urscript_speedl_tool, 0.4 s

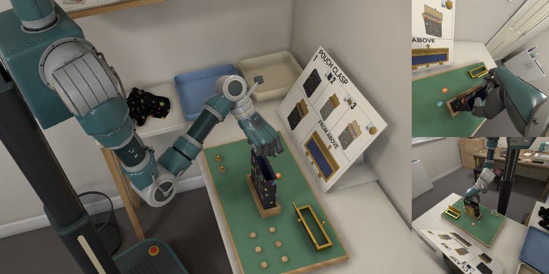R 93 861 761, -1 100 -1, 74 0 -67, 19, tips 17 23 107, 17 71 108, 7 44 74, -10 40 66, -21 39 60. Base. Camera 1066, -6 72 69, 100 9 0

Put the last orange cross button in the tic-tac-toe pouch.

speedl(in_tool([0.154, 0.020, 0.006, 0.01, -0.10, 0.18]), a=5)
rq_move(205)
set_thumb([0.000, 0.000, 0.000])
set_index([0.000, 0.000, 0.000])
set_middle([0.000, 0.000, 0.000])
set_ring([0.000, 0.000, 0.000])
set_little([0.000, 0.000, 0.000])
set_base([0.000, 0.000, 0.000])
